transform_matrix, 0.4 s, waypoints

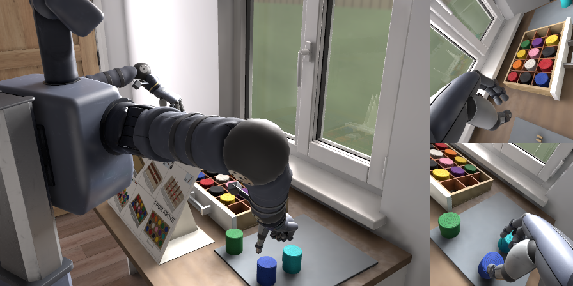R 274 -412 122, 6 25 -97, 99 -15 2, 37, tips 15 11 125, 15 82 125, 6 44 74, -10 40 66, -21 39 60. L 653 159 243, 2 -9 -100, -31 95 -9, 16, tips 15 -31 125, 24 -62 125, 7 -63 125, -10 -40 66, -21 -39 60. Camera -529 -745 753, 79 48 -38, 51 -86 -2
right matrix: 0.142 0.988 0.062 0.274 0.955 -0.154 0.252 -0.412 0.259 0.024 -0.966 0.122; gripper: 0.037; thumb: 0.015 0.011 0.125; index: 0.015 0.082 0.125; middle: 0.006 0.044 0.074; ring: -0.010 0.040 0.066; little: -0.021 0.039 0.060
left matrix: -0.951 -0.309 0.025 0.653 -0.310 0.947 -0.087 0.159 0.003 -0.090 -0.996 0.243; gripper: 0.016; thumb: 0.015 -0.031 0.125; index: 0.024 -0.062 0.125; middle: 0.007 -0.063 0.125; ring: -0.010 -0.040 0.066; little: -0.021 -0.039 0.060

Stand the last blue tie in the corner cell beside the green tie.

right matrix: 0.159 0.986 0.057 0.262 0.952 -0.168 0.256 -0.420 0.262 0.014 -0.965 0.098; gripper: 0.036
left matrix: -0.950 -0.310 0.025 0.654 -0.311 0.947 -0.086 0.158 0.003 -0.089 -0.996 0.243; thumb: 0.015 -0.032 0.125; middle: 0.007 -0.064 0.125
